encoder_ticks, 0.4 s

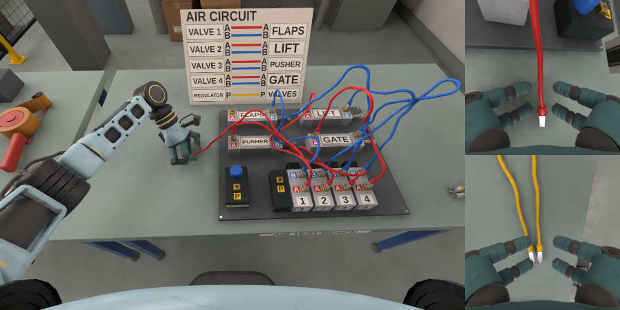R joints 8 62 10 59 53 -88 145, 360 -683 859, 0 -9 -100, -100 -6 1, 26, tips 19 -21 110, 19 21 109, -19 21 109, -19 -21 109. L joints 48 23 -49 61 82 -97 25, 474 115 837, -39 -45 -80, -92 12 38, 26, tips 19 21 109, 19 -21 109, -19 -21 109, -19 21 109. Torso joints 725. Base. Head 0 57. Camera 123 -2 1411, 54 0 -84, 0 -100 0
2133,2755,2166,2716,2646,1051,3694,26,19,-21,110,19,21,109,-19,21,109,-19,-21,109,2591,2309,1487,2738,2983,945,2329,26,19,21,109,19,-21,109,-19,-21,109,-19,21,109,725,0,0,2048,2048,2698

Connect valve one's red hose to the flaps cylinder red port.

2133,2755,2166,2716,2646,1051,3694,26,19,-21,109,19,21,109,-19,22,109,-19,-21,109,2571,2313,1512,2729,3010,958,2310,15,19,15,109,19,-16,109,-19,-15,109,-19,15,109,725,0,0,2048,2047,2697
